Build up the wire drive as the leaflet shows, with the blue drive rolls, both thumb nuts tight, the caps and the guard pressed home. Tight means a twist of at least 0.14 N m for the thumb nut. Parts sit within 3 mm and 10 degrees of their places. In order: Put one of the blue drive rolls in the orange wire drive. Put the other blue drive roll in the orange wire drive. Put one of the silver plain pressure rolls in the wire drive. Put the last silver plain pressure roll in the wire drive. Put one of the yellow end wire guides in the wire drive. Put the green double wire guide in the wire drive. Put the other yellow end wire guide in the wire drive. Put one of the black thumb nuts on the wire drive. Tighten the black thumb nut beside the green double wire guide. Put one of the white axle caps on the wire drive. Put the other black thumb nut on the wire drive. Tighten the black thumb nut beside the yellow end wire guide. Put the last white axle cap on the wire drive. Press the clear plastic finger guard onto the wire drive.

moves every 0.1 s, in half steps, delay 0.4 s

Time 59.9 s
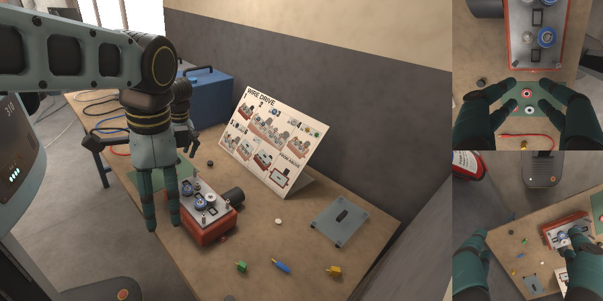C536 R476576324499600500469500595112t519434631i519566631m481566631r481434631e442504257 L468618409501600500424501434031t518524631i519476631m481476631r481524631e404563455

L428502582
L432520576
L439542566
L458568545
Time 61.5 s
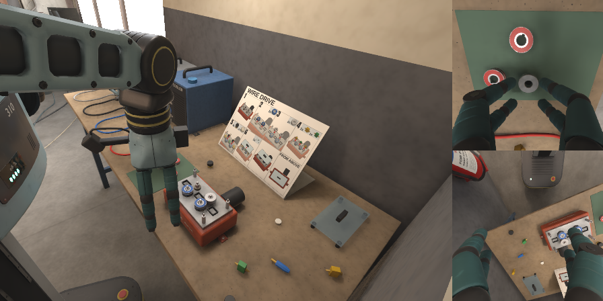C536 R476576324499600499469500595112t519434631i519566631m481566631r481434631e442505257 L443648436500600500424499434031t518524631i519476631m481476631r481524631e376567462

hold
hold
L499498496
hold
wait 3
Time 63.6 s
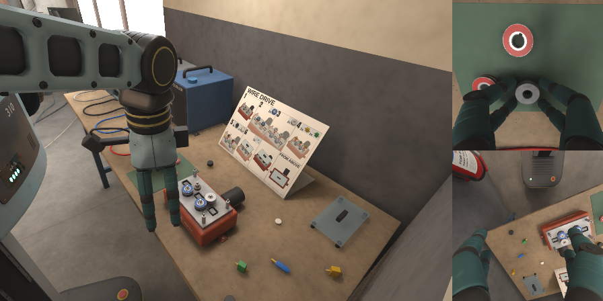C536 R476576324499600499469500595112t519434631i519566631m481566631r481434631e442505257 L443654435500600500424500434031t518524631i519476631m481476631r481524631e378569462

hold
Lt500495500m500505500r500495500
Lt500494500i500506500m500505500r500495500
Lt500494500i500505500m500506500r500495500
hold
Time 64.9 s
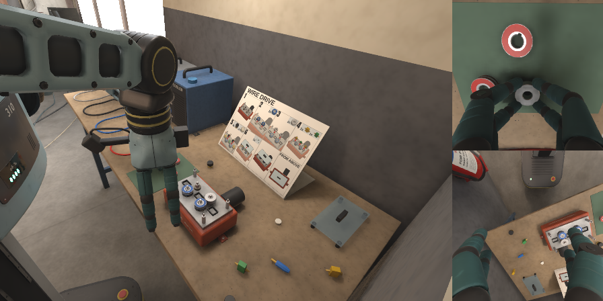C536 R476576324499600499469500595112t519434631i519566631m481566631r481434631e442505257 L443654435500600500424500434011t519513630i519486630m481484630r481515630e378569462

L500492497r500478489
L500490497
L499488498
hold
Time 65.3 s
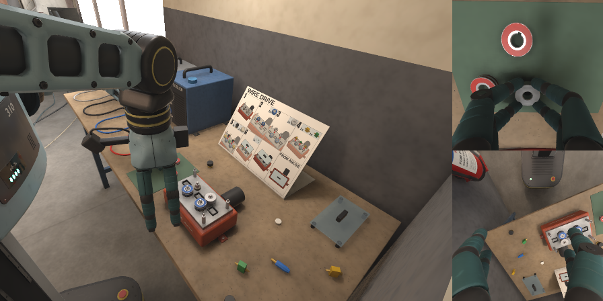C536 R476576324499600499469500595112t519434631i519566631m481566631r481434631e442505257 L443654435500600500424500434009t519512629i519487630m481485630r481515630e377569462

L499494498
hold
hold
L499486498
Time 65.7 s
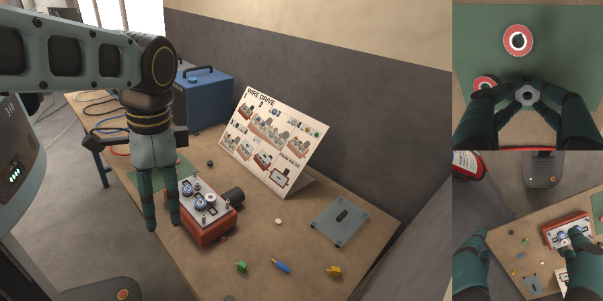C536 R476576324499600499469500595112t519434631i519566631m481566631r481434631e442505257 L443653435500600500424500434009t519512629i519487630m481485630r481515630e377569462

L499474498
L499462498
L497452500
L495430496
L494408495
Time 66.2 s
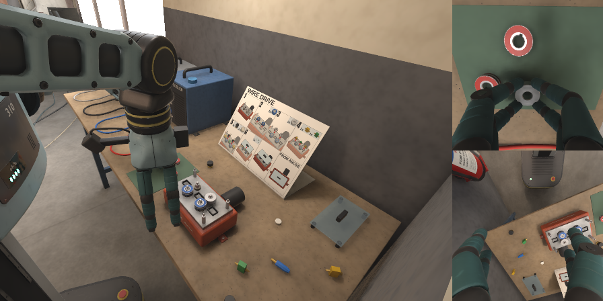C536 R476576324499600499469500595112t519434631i519566631m481566631r481434631e442505257 L443651435500600500424500434009t519512629i519487630m481485630r481515630e377568462

L498390494
L501384494
L508384487
L517392475
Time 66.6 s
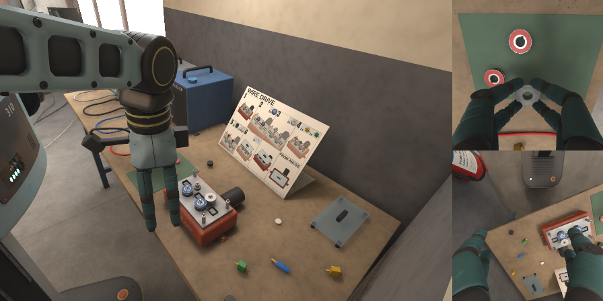C536 R476576324499600499469500595112t519434631i519566631m481566631r481434631e442505257 L442641435500600500424500434009t519512629i519487630m481485630r481515630e374565463

L539420455t499491496i501520490m501520491r501478489e559484499
L559450435
L573476420
L579490411
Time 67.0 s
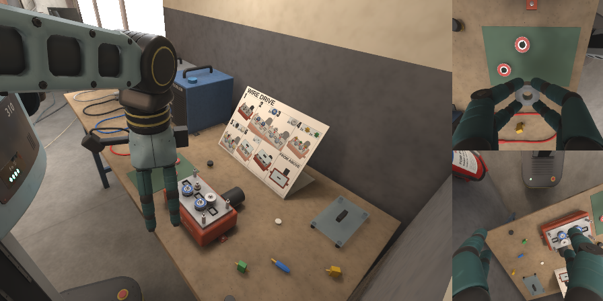C536 R476576324499600499469500595112t519434631i519566631m481566631r481434631e442505257 L444623433500600500425500434008t519512629i519487630m481485630r481515630e373562463

L581496407
L581498407
L581498407
L579496408
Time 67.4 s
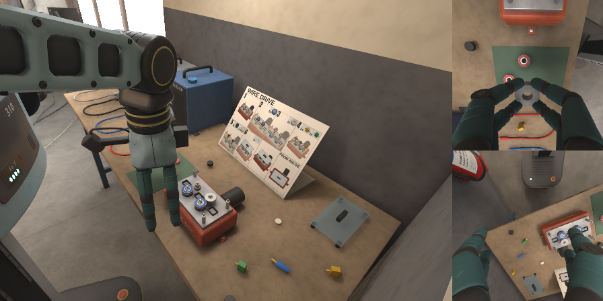C536 R476576324499600499469500595112t519434631i519566631m481566631r481434631e442505257 L454617422499600500424500434008t519512629i519487630m481485630r481515630e388561461

L578496409
L578498409
L574504412
L569514418
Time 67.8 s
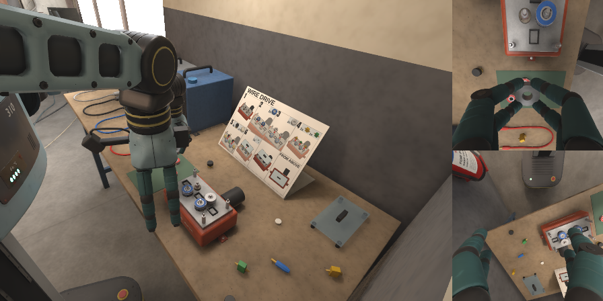C536 R476576324499600499469500595112t519434631i519566631m481566631r481434631e442505257 L468617408499600500425499434008t519512629i519487630m481485630r481515630e407562454

L553534437t499491497i501519491m501521491r501478489
L535548460i501519491m501521491r501478489
L518550480i501519491m501520491r501477489
L505544494i501519491m501520491r501478489
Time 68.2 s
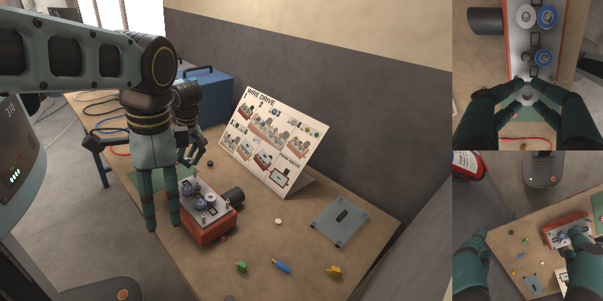C536 R476576324499600499469500595112t519434631i519566631m481566631r481434631e442505257 L480617394499600500424499434008t519512629i519488630m481485630r481515630e422563443

L500532500t499492496i501518491m501519491r501478489
L498524501t499492497i501517492m501518492r501479490
L498520501t499493497i501516493m501518492r501480490
L498518501i501517492m501518492r501479490
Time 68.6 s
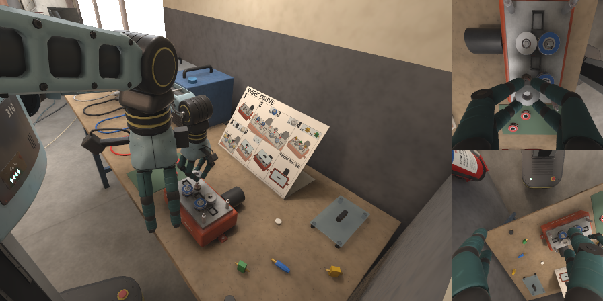C536 R476576324499600499469500595112t519434631i519566631m481566631r481434631e442505257 L485625389499600500425499434007t519512629i519488630m481485630r481515630e426566437

L498516501i501517492m501518492r501479490
L498516501i501517492m501518492r501479490
Li501517492m501518492r501479490
Li501517492m501518492r501479490
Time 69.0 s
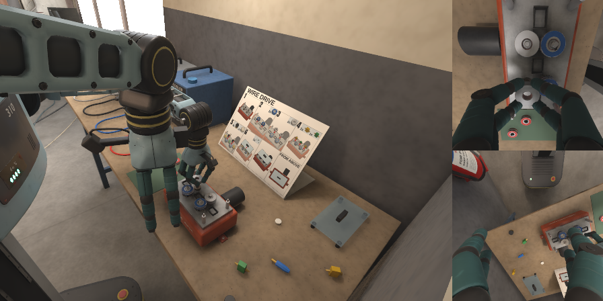C536 R476576324499600500469500595112t519434631i519566631m481566631r481434631e442505257 L485628389500600500424500434008t519512629i519488630m481485630r481515630e426568437

Li501517492m501518492r501479490
L497500500i501517493m501518492r501479490
Li501517493m501518492r501479490
Li502517493m502518492r501479490
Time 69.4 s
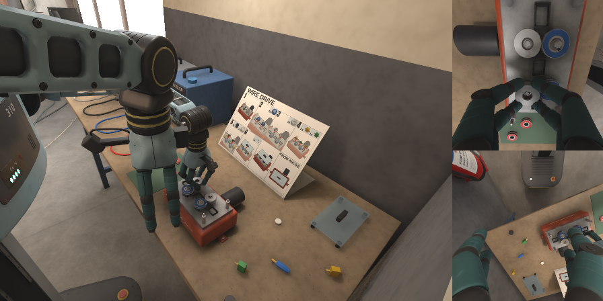C536 R476576324499600500469500595112t519434631i519566631m481566631r481434631e442505257 L485631389500600500424500434008t519512629i519488630m481485630r481515630e426569437

Li502517492m502518492r501479490
Li502516492m502518492r502480490
L497498502i502516492m502517492r502480490
Li502516492m502517492r502480490
Lt499493498i502515493m502517493r502480491
Li502516493m502517492r502480490
Li502516493m502517492r502480490
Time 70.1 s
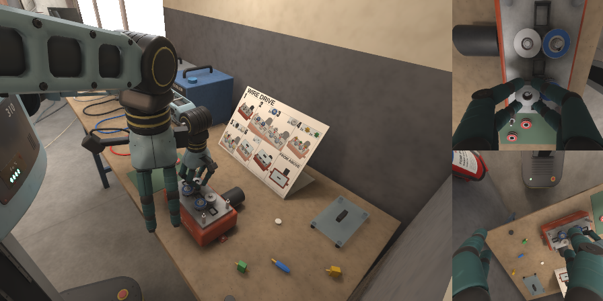C536 R476576324499600500469500595112t519434631i519566631m481566631r481434631e442505257 L485631389500600500424500434008t519512629i519488630m481485630r481515630e426569437

Li502515493m502517492r502480490
Lt499494498i502514494m502516494r502481491
L499498498i502513494m502514494r502482492
L500498497t499495498i502512495m502514495r502483492
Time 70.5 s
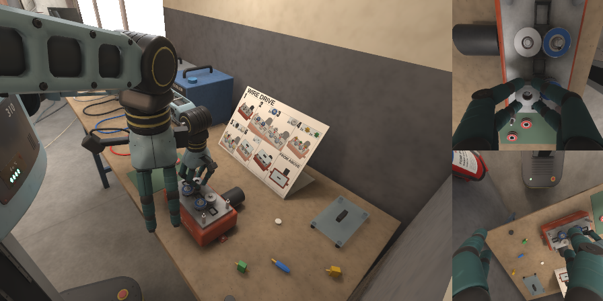C536 R476576324499600500469500595112t519434631i519566631m481566631r481434631e442505257 L485631389500600500424500434008t519512630i519488630m481485630r481515630e426569437

Li502512495m502513494r502483492
L500500500i502512495m502513495r502483493
L499502498t499495498i502512495m502513495r502483493
L497504500i502512495m502513495r502483493
L497506500i502512495m502513495r502483492
L497506500i502512495m502513495r502483492
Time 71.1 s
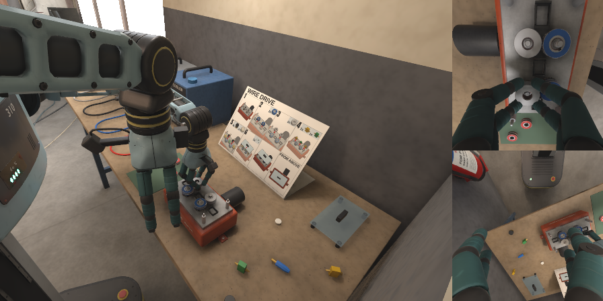C536 R476576324499600500469500595112t519434631i519566631m481566631r481434631e442505257 L485631389500600500424500434009t519513630i519487630m481485630r481515630e426569437

Li502512495m502514495r502483492
L496502498i502512494m502514494r502483492
Li502513494m502514494r502483492
Li502513494m502514494r502483492
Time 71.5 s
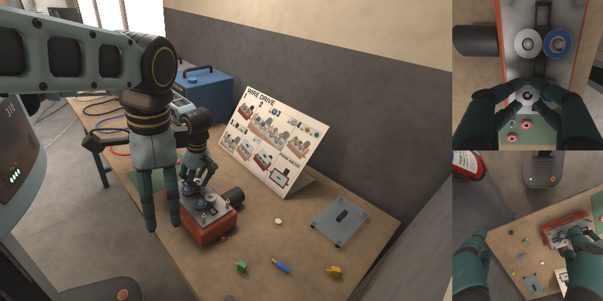C536 R476576324499600500469500595112t519434631i519566631m481566631r481434631e442505257 L485632389500600500424500434009t519513630i519487630m481485630r481515630e426569437

Li502513494m502515494r502482492
Lt499494498i502514494m502515494r502482492
Li502514494m502515494r502482492
L497500500i502514494m502515494r502482492
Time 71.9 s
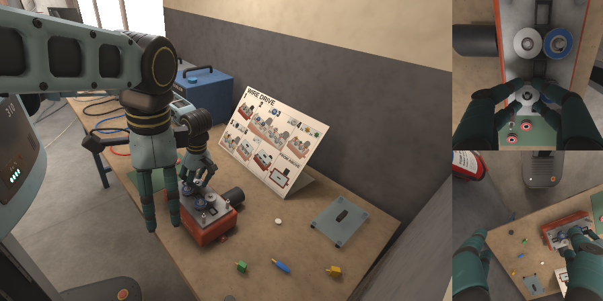C536 R476576324499600499469500595112t519434631i519566631m481566631r481434631e442505257 L485633389500600500424500434009t518512630i519487630m481485630r481515630e426570437

L499504498i502514494m502515494r502482492
L499506498i502513494m502515494r502482492
L499506498i502513494m502515494r502482492
L499506498t499495498i502513494m502515494r502482492
L499506498i502513495m502515494r502482492
Li502513495m502515494r502482492
L497502500i502513495m502515494r502482492
